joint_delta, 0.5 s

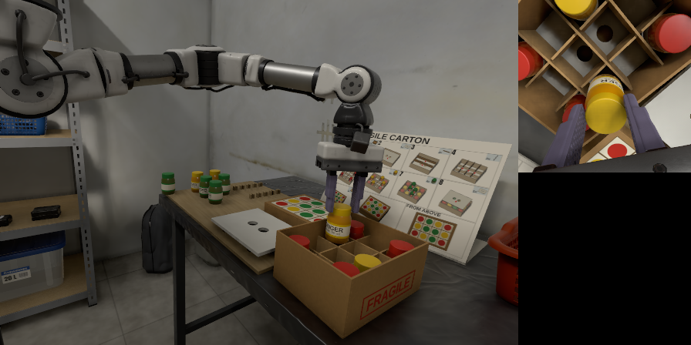R joints -19 103 98 93 77 81 49, 722 -253 135, 0 0 -100, -85 53 0, 39. Torso joints 598. Base. Camera 300 -546 302, 58 79 -22, 81 -58 6

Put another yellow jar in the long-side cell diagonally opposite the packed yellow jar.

R500485516504517484496461
